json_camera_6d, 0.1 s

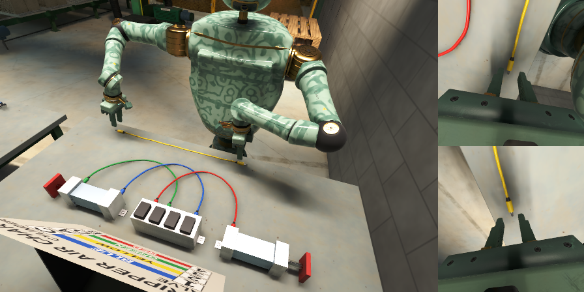R -465 -111 982, -21 70 69, -29 63 -72, 30. L 91 31 889, 5 76 65, 29 -63 72, 30. Base. Camera 1532, 7 -73 -68
{"right": {"position": [-0.465, -0.111, 0.982], "rotation": [0.934, 0.349, -0.070, -0.289, 0.628, -0.723], "gripper": 0.030}, "left": {"position": [0.091, 0.031, 0.889], "rotation": [-0.957, -0.146, 0.251, 0.286, -0.632, 0.721], "gripper": 0.030}, "base": [0.000, 0.000, 0.000]}

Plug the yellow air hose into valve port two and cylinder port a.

{"right": {"position": [-0.458, -0.090, 0.996], "rotation": [0.936, 0.346, -0.067, -0.285, 0.630, -0.722], "gripper": 0.030}, "left": {"position": [0.092, 0.051, 0.904], "rotation": [-0.957, -0.146, 0.250, 0.285, -0.632, 0.721], "gripper": 0.030}, "base": [0.000, 0.000, 0.000]}
